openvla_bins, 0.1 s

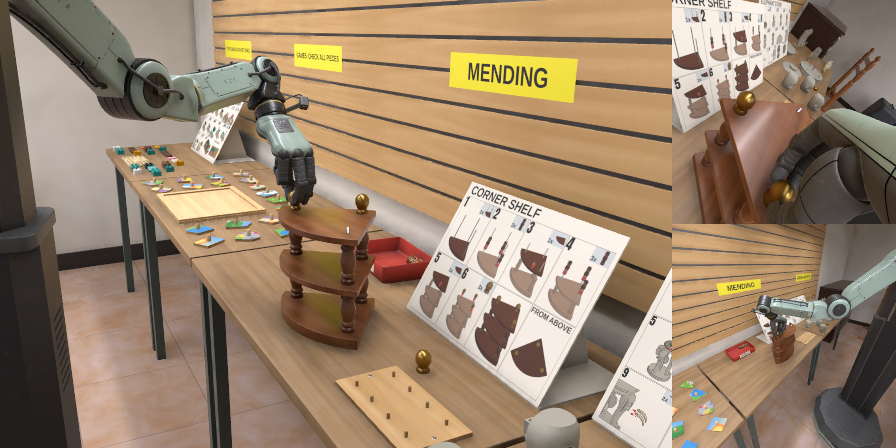R -83 -59 1342, 0 96 28, 48 25 -84, 18, tips 17 37 148, 30 73 149, 8 75 150, -13 52 67. Base. Camera 576, 0 -96 -29

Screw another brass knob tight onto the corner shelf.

128 128 128 128 128 128 8 128 128 129 127 129 129 128 129 129 128 128 128 128 128 128
